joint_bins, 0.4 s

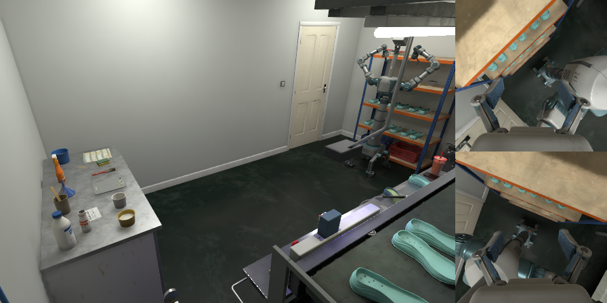R joints 153 35 -79 97 -47 104 55, 265 -98 1535, 39 22 -89, 41 -91 -4, 96. L joints 5 132 60 102 -28 97 9, 232 200 1529, 32 -29 -90, -71 -70 -3, 96. Torso joints 455. Base. Camera -3724 -1816 1972, 49 76 -43, 84 -54 0

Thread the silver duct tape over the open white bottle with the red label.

107 155 121 179 90 92 135 194 128 128 128 128 128 128 128 255 128 128 128 128
